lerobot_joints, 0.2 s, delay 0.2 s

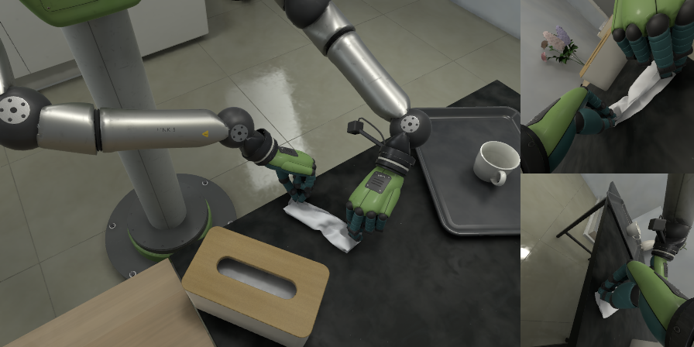R joints 56 -3 -93 66 31 -37 8, 526 208 25, 37 -4 -93, 25 97 5, 0, tips 15 42 125, 24 48 125, 8 50 127, -11 43 56, -22 42 51. L joints 44 28 -37 42 102 -60 -101, 662 254 30, 27 -20 -94, -25 93 -27, 0, tips 15 -41 126, 25 -49 125, 8 -49 127, -10 -43 56, -22 -42 51. Camera 882 -97 708, -52 31 -80, 52 86 -1
{"right_j1.pos": 55.7, "right_j2.pos": -2.7, "right_j3.pos": -93.2, "right_j4.pos": 66.4, "right_j5.pos": 30.6, "right_j6.pos": -36.7, "right_j7.pos": 8.3, "right_grip.pos": 0, "right_thumb_x.pos": 15.2, "right_thumb_y.pos": 42.0, "right_thumb_z.pos": 124.8, "right_index_x.pos": 24.1, "right_index_y.pos": 47.7, "right_index_z.pos": 124.9, "right_middle_x.pos": 7.6, "right_middle_y.pos": 50.3, "right_middle_z.pos": 127.3, "right_ring_x.pos": -10.6, "right_ring_y.pos": 42.8, "right_ring_z.pos": 56.0, "right_little_x.pos": -22.2, "right_little_y.pos": 42.0, "right_little_z.pos": 50.9, "left_j1.pos": 44.1, "left_j2.pos": 28.3, "left_j3.pos": -36.8, "left_j4.pos": 41.6, "left_j5.pos": 101.6, "left_j6.pos": -60.4, "left_j7.pos": -100.5, "left_grip.pos": 0, "left_thumb_x.pos": 15.3, "left_thumb_y.pos": -40.6, "left_thumb_z.pos": 125.6, "left_index_x.pos": 24.6, "left_index_y.pos": -49.1, "left_index_z.pos": 125.4, "left_middle_x.pos": 7.7, "left_middle_y.pos": -49.4, "left_middle_z.pos": 126.7, "left_ring_x.pos": -9.7, "left_ring_y.pos": -43.3, "left_ring_z.pos": 55.7, "left_little_x.pos": -22.0, "left_little_y.pos": -41.9, "left_little_z.pos": 50.8}

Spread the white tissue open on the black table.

{"right_j1.pos": 55.5, "right_j2.pos": -2.9, "right_j3.pos": -93.2, "right_j4.pos": 66.0, "right_j5.pos": 30.4, "right_j6.pos": -36.5, "right_j7.pos": 8.4, "right_grip.pos": 0, "right_thumb_x.pos": 16.2, "right_thumb_y.pos": 50.0, "right_thumb_z.pos": 121.8, "right_index_x.pos": 23.1, "right_index_y.pos": 46.7, "right_index_z.pos": 123.9, "right_middle_x.pos": 5.6, "right_middle_y.pos": 46.3, "right_middle_z.pos": 123.3, "right_ring_x.pos": -10.6, "right_ring_y.pos": 42.8, "right_ring_z.pos": 58.0, "right_little_x.pos": -22.2, "right_little_y.pos": 41.0, "right_little_z.pos": 51.9, "left_j1.pos": 44.1, "left_j2.pos": 28.1, "left_j3.pos": -36.7, "left_j4.pos": 41.1, "left_j5.pos": 101.6, "left_j6.pos": -60.5, "left_j7.pos": -101.0, "left_grip.pos": 0, "left_thumb_x.pos": 15.4, "left_thumb_y.pos": -51.6, "left_thumb_z.pos": 122.6, "left_index_x.pos": 22.6, "left_index_y.pos": -46.1, "left_index_z.pos": 124.4, "left_middle_x.pos": 5.7, "left_middle_y.pos": -45.4, "left_middle_z.pos": 123.7, "left_ring_x.pos": -9.7, "left_ring_y.pos": -42.3, "left_ring_z.pos": 57.7, "left_little_x.pos": -22.0, "left_little_y.pos": -40.9, "left_little_z.pos": 51.8}
